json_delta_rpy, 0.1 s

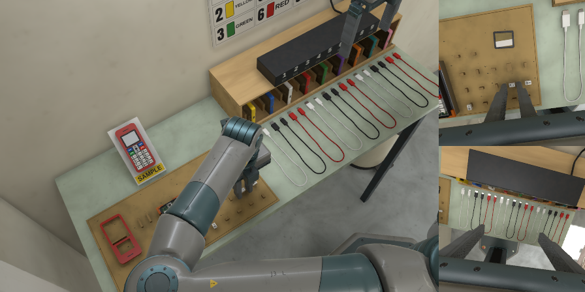R 514 -93 276, 0 0 -100, 0 -100 0, 128. L 480 312 23, 0 0 -100, -9 -100 0, 22. Base. Camera 155 559 904, 46 -27 -85, -60 -80 -7

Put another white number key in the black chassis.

{"left": {"grip": 0.14}}
